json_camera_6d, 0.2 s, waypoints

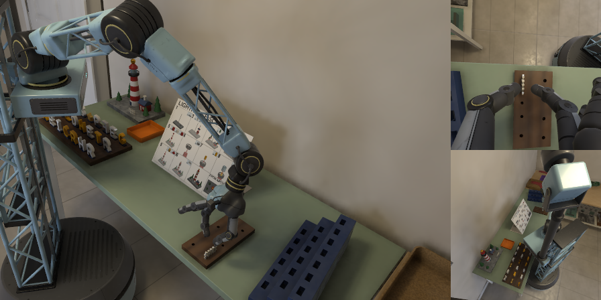R -39 265 1159, -37 87 33, -70 -49 51, 20, tips 0 -22 176, 30 125 157, 0 20 178, -30 123 158. Base. Camera 951, 8 -84 -54
{"arm": {"position": [-0.039, 0.265, 1.159], "rotation": [-0.608, 0.041, -0.793, -0.702, -0.494, 0.513], "gripper": 0.020, "thumb": [0.000, -0.022, 0.176], "index": [0.030, 0.125, 0.157], "middle": [0.000, 0.020, 0.178], "ring": [-0.030, 0.123, 0.158]}, "base": [0.000, 0.000, 0.000]}

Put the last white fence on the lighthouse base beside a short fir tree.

{"arm": {"position": [-0.038, 0.276, 1.163], "rotation": [-0.607, 0.042, -0.794, -0.709, -0.480, 0.517], "gripper": 0.020, "thumb": [0.000, -0.022, 0.175], "index": [0.030, 0.124, 0.157], "middle": [0.000, 0.021, 0.178], "ring": [-0.030, 0.126, 0.157]}, "base": [0.000, 0.000, 0.000]}
